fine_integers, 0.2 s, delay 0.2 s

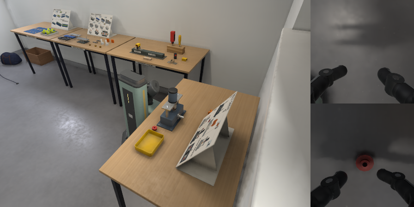R 562 -568 56, 0 0 -100, -100 0 0, 40, tips 0 -30 145, 23 103 129, 0 28 147, -23 103 129. L 392 320 206, 0 0 -100, 100 0 0, 41, tips 0 30 145, 23 -103 129, 0 -28 146, -23 -103 129. Base. Camera -901 -953 1625, 59 54 -60, 66 -75 -3
56209,-56808,5575,-22204,22221,-81,3969,0,-2969,14492,2303,10275,12909,0,2770,14657,-2303,10253,12912,39225,32017,20580,-22170,-22238,6,4096,0,3026,14456,2303,-10264,12907,0,-2840,14643,-2303,-10265,12907,0,0,0

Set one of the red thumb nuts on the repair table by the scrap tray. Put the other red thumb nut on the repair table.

55851,-56903,2305,-22213,22223,-79,4034,0,-3004,14514,2303,10272,12924,0,2785,14652,-2303,10305,12853,39234,32011,20566,-22172,-22238,2,4156,0,3137,14484,2303,-10256,12871,0,-2875,14650,-2303,-10257,12871,3,3,2
